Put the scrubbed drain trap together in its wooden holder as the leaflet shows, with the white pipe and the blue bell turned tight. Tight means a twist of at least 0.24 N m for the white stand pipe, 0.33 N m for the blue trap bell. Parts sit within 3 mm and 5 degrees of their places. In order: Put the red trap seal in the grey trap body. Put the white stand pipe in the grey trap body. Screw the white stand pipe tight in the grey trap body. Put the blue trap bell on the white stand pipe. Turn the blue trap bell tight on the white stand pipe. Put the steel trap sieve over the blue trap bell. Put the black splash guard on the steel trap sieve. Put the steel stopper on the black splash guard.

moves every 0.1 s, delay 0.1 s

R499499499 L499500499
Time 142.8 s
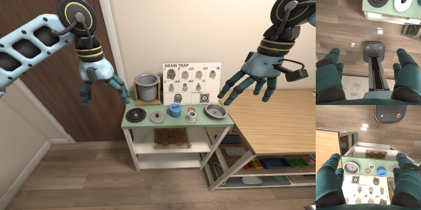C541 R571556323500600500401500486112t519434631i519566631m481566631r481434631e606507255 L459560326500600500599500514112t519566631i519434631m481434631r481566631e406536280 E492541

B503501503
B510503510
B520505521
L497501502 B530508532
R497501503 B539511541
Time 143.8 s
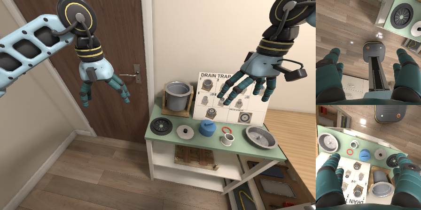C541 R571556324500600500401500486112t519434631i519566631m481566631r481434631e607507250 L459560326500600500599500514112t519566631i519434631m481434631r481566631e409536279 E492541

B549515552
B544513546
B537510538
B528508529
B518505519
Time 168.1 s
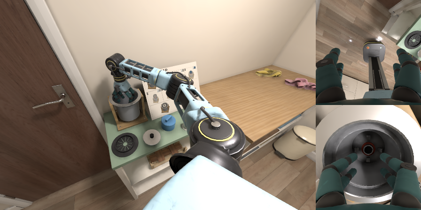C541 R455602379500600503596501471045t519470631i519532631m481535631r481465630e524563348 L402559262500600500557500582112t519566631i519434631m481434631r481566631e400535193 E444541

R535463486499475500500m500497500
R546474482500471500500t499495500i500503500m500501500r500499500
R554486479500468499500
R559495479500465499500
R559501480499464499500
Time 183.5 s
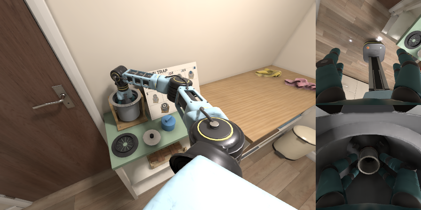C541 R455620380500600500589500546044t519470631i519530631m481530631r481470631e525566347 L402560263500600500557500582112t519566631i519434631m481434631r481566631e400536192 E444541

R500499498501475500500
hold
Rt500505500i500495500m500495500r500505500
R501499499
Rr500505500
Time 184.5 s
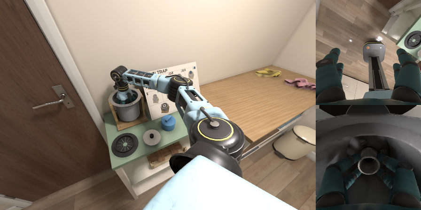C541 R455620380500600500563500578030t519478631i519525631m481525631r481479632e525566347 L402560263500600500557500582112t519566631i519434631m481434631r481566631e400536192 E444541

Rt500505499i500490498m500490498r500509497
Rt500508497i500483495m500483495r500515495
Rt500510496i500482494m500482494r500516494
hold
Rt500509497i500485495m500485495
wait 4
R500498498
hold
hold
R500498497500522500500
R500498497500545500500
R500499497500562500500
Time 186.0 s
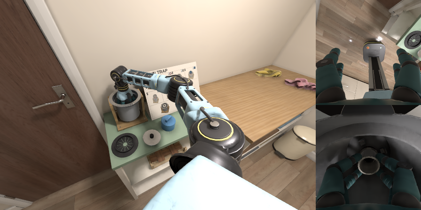C541 R455620379500600500572500570027t519480630i519522631m481522631r481480631e525566347 L402560262500600500557501582112t519566631i519434631m481434631r481566631e400536192 E444541

R500499497500568501500e498500500
R500498497500569501500
R500498497500569501500
R500498497500569500500
R500498497500569500500
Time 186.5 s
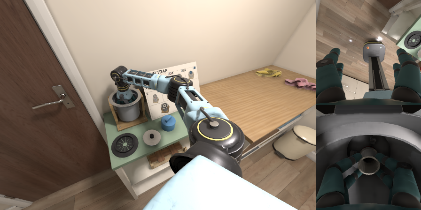C541 R455620379499600500598501479027t519480630i519522631m481522631r481480631e525566346 L402560262500600500557501582112t519566631i519434631m481434631r481566631e400536192 E444541

R500499497500569500500
R501499496500569500500
R501499496500569500500
R500498496500569500500
R500498497500569500500
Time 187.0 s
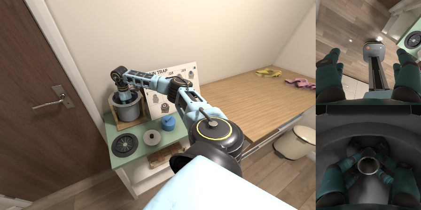C541 R455620380500600501535501406027t519479630i519522631m481521630r481479631e525567346 L402560262500600500557501582112t519566631i519434631m481434631r481566631e400536192 E444541

R500498497500569500500
R500498496500569500500
R500498496500569501500
R500498496500569501500
R500498497500569501500
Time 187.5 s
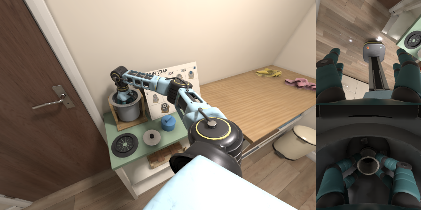C541 R455621380500600501439501421026t519479630i519521630m481521630r481479631e525569346 L402560262500600499557501582112t519566631i519434631m481434631r481566631e400536192 E444541

R500498497500569500500e497501499
R500498497500565500500t499507498i500490497m500489497r500512496
R500498497500547500500t500502499i500496499m500496499r500504499
Rt500499500i500501500m500501500r500499500
Rt500497500i500503500m500503500r500497500
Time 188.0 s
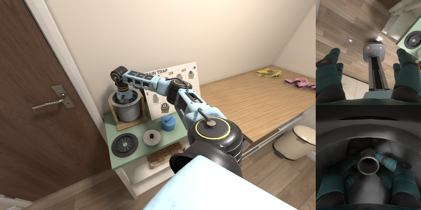C541 R455621380501600500400501496028t519478630i519522631m481522631r481478631e525569346 L402560262500600500557501582112t519566631i519434631m481434631r481566631e400536192 E444541

Rt500495500i500505500m500505500r500495500
Rt500493500i500508500m500507500r500492500
Ri500506500m500506500r500492499
Rr500495499
Rt500499501r500499500
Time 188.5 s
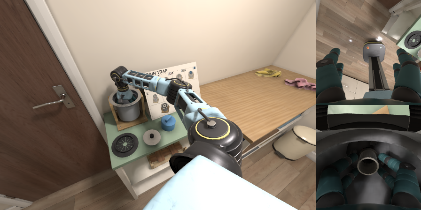C541 R455620380501600500400501500043t519470630i519529631m481529631r481470631e524569346 L402560263500600500557500582112t519566631i519434631m481434631r481566631e400536193 E444541

hold
R501499498
hold
hold
hold
R500499499500478500500
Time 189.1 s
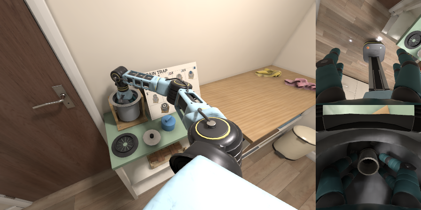C541 R455620379501600500400501500044t519470631i519530631m481530631r481470631e525569346 L402560263500600500557500582112t519566631i519434631m481434631r481566631e400536192 E444541

R500499498500455500500
R500499498500438500500
R500499498500433500500
R500500498500432500500
R500499499500432500500
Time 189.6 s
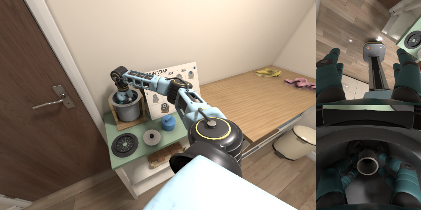C541 R455620380500600500423500436044t519470631i519530631m481530631r481470631e525569346 L402560263500600500557500582112t519566631i519434631m481434631r481566631e400536192 E444541

R500499498500431500500
R500499498501431500500i500501501
R501499498501431500500
R501499498501432500500
R501498498501432500500
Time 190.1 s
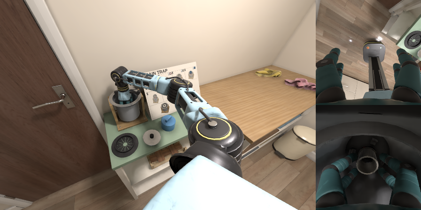C541 R455621380500600500514500401044t519470631i519530631m481530631r481470631e525568347 L402560263500600500557500582112t519566631i519434631m481434631r481566631e400536192 E444541

R501499498500432500500
R500499498500431500500
R500499499500431500500
R500499499501431500500i500500499
R500499499501432500500
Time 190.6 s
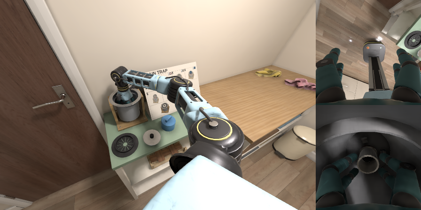C541 R455621380500600500591500459045t519470631i519531632m481530631r481470631e525567347 L402560263500600500557500582112t519566631i519434631m481434631r481566631e400536192 E444541

R501499498501432500500
R501499499500432500500
R501499499500432500500
R500499499500435500500
R500499499500454500500
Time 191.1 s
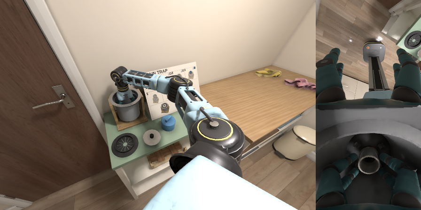C541 R455621379500600500584500555044t519470631i519530631m481530631r481470631e525566347 L402560263500600500557500582112t519566631i519434631m481434631r481566631e400536192 E444541

R501499499500475500500
hold
Rt500506500i500496500m500495500r500505500
hold
Ri500496500r500505500
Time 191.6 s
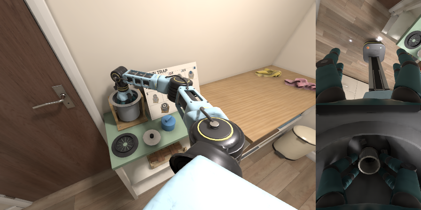C541 R455621379500600500562500578041t519473631i519529631m481529631r481472631e525566347 L402560263500600500557500582112t519566631i519434631m481434631r481566631e400536192 E444541

Rt500506500i500496500m500495500r500505500
R500499498t500506500i500496500m500495500r500505500
Rt500506500i500496500r500505500
Rt500501499i500501500m500501500r500505500
Rr500505500
Rt500503499i500499500m500498500r500501500
Rt500507498i500491498m500491498r500506498
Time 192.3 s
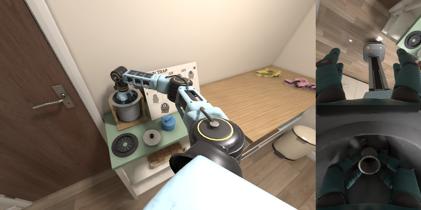C541 R455621379500600500563500578032t519479631i519526631m481525631r481479631e525566347 L402560263500600500557500582112t519566631i519434631m481434631r481566631e400536192 E444541

Rt500510497i500485496m500485496r500511496
hold
Rt499508498i500488497
R501499499500512500500m500488497
R501499499500534500500
R501499498500554500500
R501499498500566500500
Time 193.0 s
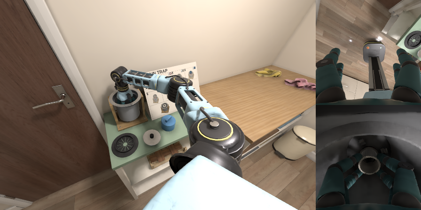C541 R455621379500600500572500569028t519480631i519525631m481523631r481481631e525566347 L402560263500600500557500582112t519566631i519434631m481434631r481566631e400536192 E444541

R501499498501569500500t500510497i500486497m500486496r500512496e498499500
R501499498501570500500t500512497i500484496m500485495r500514495
R502499498500569500500t500512496i500484495m500484494r500515494
R502499498500569500500m500485495
R501498497500570500500
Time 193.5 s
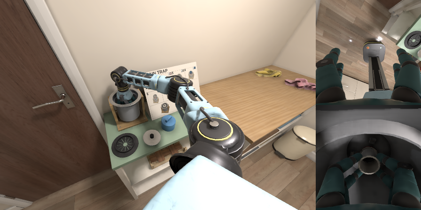C541 R455621380500600501599501487028t519480631i519524631m481522631r481481631e525566347 L402560262500600500557500582112t519566631i519434631m481434631r481566631e400536192 E444541

R501498497500570500500
R501498497500570500500
R501498497500569500500
R501498496500569500500
R501498496500569500500
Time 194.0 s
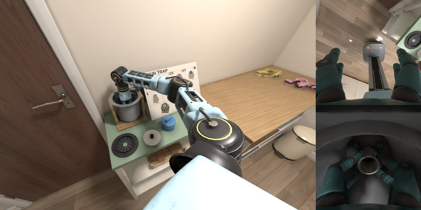C541 R455621380500600501531501405027t519480631i519523631m481521631r481481631e525567346 L402560262500600499557501582112t519566631i519434631m481434631r481566631e400536192 E444541

R501498496499570500500
R501498496499570501500
R501498495500570501500
R501499495500569500500
R500499495500557500500
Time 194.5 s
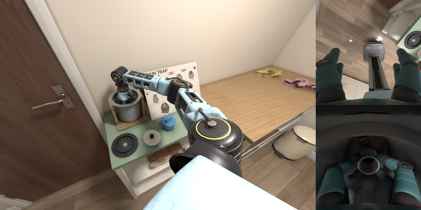C541 R456621380500600501435501424027t519480631i519523630m481521631r481480631e525569346 L402560262500600499557501582112t519566631i519434631m481434631r481566631e400536191 E444541

R500498495499536500500i500487496
R500498496
hold
hold
hold
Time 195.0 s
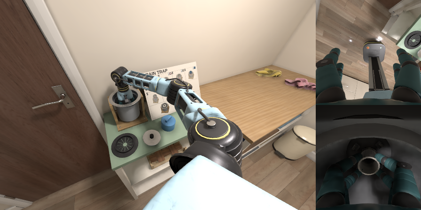C541 R456621380501600500407501464024t519481631i519521630m481522631r481481631e525570346 L402560262500600500557501582112t519566631i519434631m481434631r481566631e400536192 E444541

Rt500506499i500495499m500492498r500508498
Rt500499500i500499500m500501500r500501500
Rt500498500i500502500m500502500r500498500
R499498496t500496500i500504500m500504500r500496500
Rt500491500i500509500m500508500r500491500
Rt500491500i500511501m500506500r500490500
Ri500507501r500491500
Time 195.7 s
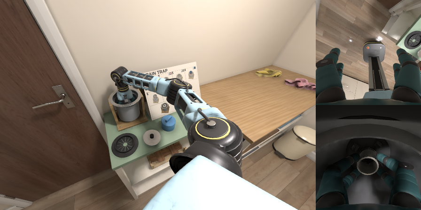C541 R455621379501600500406500465037t519473631i519526630m481528631r481474631e525570346 L402560262500600500557500582112t519566631i519434631m481434631r481566631e400536192 E444541

Rt499498500i500502501m500501500
Rr500499500
Ri500499500r500501500
Rt500501500r500502500
hold
hold
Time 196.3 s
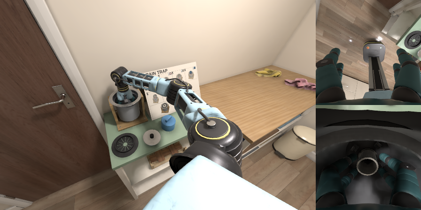C541 R455621379500600500406500466044t518470631i519530631m481530631r481469631e524570346 L402560263500600500557500582112t519566631i519434631m481434631r481566631e400536192 E444541

hold
hold
R501499499
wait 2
R501488499
R500476499
R501460499
R502450498500498500500
R505446496500491500500
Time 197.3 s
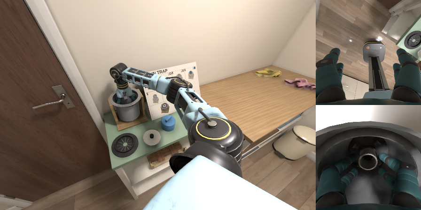C541 R455615380500600500406500466044t518470631i519530631m481530631r481469631e524568347 L402560263500600500557500582112t519566631i519434631m481434631r481566631e400536192 E444541

R508447493500482500500
R513454490500475500500
R519462488500471500500
R525471486500468499500
R530477484500467499500t500505500i500495500m500495500r500505500
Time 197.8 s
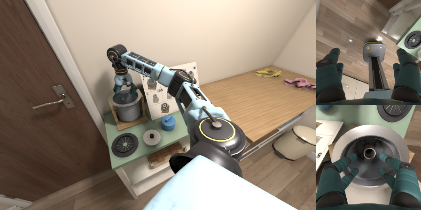C541 R459594377500600500417500444044t518470631i519530631m481530631r481469631e527561348 L402560263500600500557500582112t519566631i519434631m481434631r481566631e400536192 E444541

R533483483500465499500t500504499i500495499m500495499r500505499
R535488484500465499500t500504500i500496500m500496500r500504500
R536493484499464499500t500504499i500494499m500494499r500506499
R537497484499463499500t500500501i500499500m500500501r500500501
R537500484499463499500t500499500m500500501r500500501
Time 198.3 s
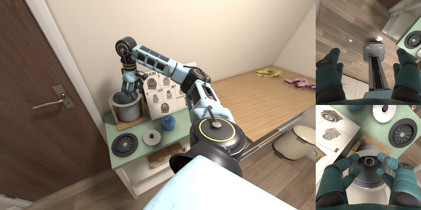C541 R473587371500600501454501411035t518475631i519525631m481525631r481474631e541559348 L402560263500600500557500582112t519566631i519434631m481434631r481566631e400536193 E444541

R537504485499463499500t500499500r500499500
R537507486499464500500
R537511487499464500500
R537514488499464500500
R537516489500463499500
